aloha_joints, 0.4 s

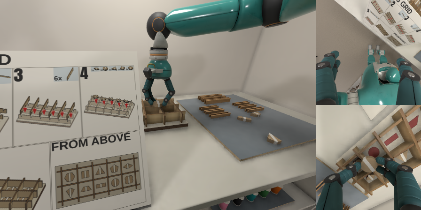R joints 63 80 -55 107 86 -82 21, 441 -347 95, 0 0 -100, 94 35 0, 32, tips 0 -24 146, 12 25 147, -12 24 147. L joints 120 65 -53 107 -53 115 -8, 338 154 454, 0 0 -100, 0 -100 0, 126, tips 0 75 145, 12 -74 147, -12 -74 147. Torso joints 462. Base. Head -46 25. Camera 171 -66 262, 63 -65 -42, -72 -70 0
[2.103, 1.143, -0.918, 1.869, -0.928, 2.011, -0.142, 1.00, 0.000, 0.075, 0.145, 0.012, -0.074, 0.147, -0.012, -0.074, 0.147, 1.105, 1.402, -0.957, 1.871, 1.502, -1.437, 0.369, 0.25, 0.000, -0.024, 0.146, 0.012, 0.025, 0.147, -0.012, 0.024, 0.147, 0.462, 0.000, 0.000, 0.000, -0.799, 0.438]

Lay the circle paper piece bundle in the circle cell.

[2.103, 1.143, -0.918, 1.869, -0.927, 2.011, -0.142, 1.00, 0.000, 0.075, 0.145, 0.012, -0.074, 0.147, -0.012, -0.074, 0.147, 1.123, 1.324, -0.976, 1.820, 1.463, -1.449, 0.356, 0.13, 0.000, -0.020, 0.144, 0.012, 0.021, 0.146, -0.012, 0.021, 0.146, 0.462, 0.000, 0.000, 0.000, -0.797, 0.437]
